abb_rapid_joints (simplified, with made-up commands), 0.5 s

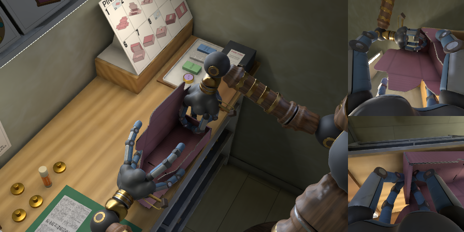R joints -61 4 53 110 5 -104 -33, 565 -104 832, 12 17 -98, 72 67 20, 9, tips 0 -16 171, 14 3 171, 3 13 172, -13 -5 172. L joints 73 31 -95 73 131 -79 -63, 574 107 924, 1 -100 9, -70 -7 -71, 195, tips 0 108 179, 105 0 179, 0 -107 180, -110 -1 179. Torso joints 459. Base. Camera 171 737 1983, 32 -56 -77, -85 -53 4
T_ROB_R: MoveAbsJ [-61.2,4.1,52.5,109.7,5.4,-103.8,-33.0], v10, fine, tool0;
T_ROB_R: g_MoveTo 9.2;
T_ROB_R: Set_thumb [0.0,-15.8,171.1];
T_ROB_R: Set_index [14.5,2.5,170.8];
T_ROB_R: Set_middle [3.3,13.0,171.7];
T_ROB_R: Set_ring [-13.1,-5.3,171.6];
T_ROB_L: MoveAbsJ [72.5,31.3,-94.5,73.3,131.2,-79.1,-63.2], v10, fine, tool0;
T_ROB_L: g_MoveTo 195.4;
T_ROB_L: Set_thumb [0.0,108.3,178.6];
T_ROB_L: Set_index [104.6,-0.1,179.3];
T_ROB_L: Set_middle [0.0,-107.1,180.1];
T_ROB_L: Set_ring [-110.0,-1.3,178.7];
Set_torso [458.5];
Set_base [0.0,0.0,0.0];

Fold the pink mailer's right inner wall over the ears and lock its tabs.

T_ROB_R: MoveAbsJ [-61.1,3.6,52.5,107.6,6.1,-101.9,-33.0], v20, fine, tool0;
T_ROB_R: g_MoveTo 0.0;
T_ROB_R: Set_thumb [0.0,-8.9,167.4];
T_ROB_R: Set_index [0.1,0.3,161.7];
T_ROB_R: Set_middle [0.2,-4.5,160.4];
T_ROB_R: Set_ring [4.2,0.0,159.9];
T_ROB_L: MoveAbsJ [72.3,31.3,-94.3,73.1,131.4,-79.1,-63.1], v10, fine, tool0;
T_ROB_L: g_MoveTo 195.3;
T_ROB_L: Set_thumb [0.0,107.0,178.9];
T_ROB_L: Set_index [105.1,-0.1,179.2];
T_ROB_L: Set_middle [0.0,-107.3,179.9];
T_ROB_L: Set_ring [-108.1,0.7,179.6];
Set_torso [457.5];
Set_base [0.0,-0.1,0.0];
